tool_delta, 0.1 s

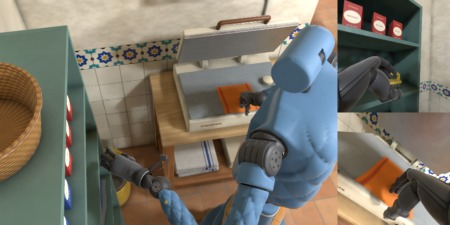R 383 1415 1198, -1 100 7, -17 -7 98, 45, tips 14 0 123, 24 57 125, 6 67 125, -15 76 121. L -202 1033 659, -41 52 75, 83 55 7, 43, tips 17 -17 123, 26 -76 125, 6 -76 125, -15 -76 121. Camera 1431, -1 77 63, 100 1 0

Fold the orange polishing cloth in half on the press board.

R499490504489499500501t500500500i500500500m500500500r500500500 L500500500500500500499t500501500i500500500m500500500r500500500
